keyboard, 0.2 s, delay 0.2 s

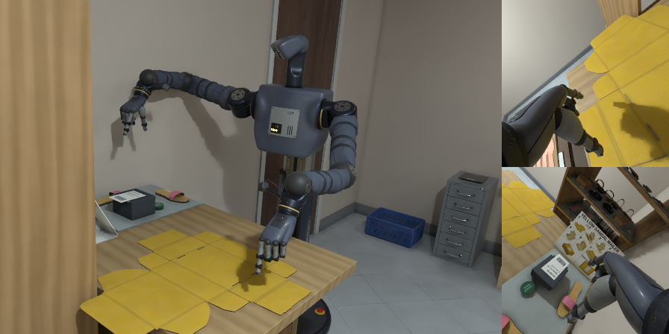R -428 348 1673, 3 100 0, -44 1 -90, 72, tips 15 -12 123, 16 106 124, 6 43 75, -10 40 66, -21 39 60. L 94 556 1066, 5 100 8, 57 -10 82, 72, tips 15 12 123, 15 -106 124, 6 -43 75, -10 -40 66, -21 -39 60. Base. Camera 661, 2 27 96, 100 -7 0

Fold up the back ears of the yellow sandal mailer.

R> a2 f28 s34 l1 x1 L> x1
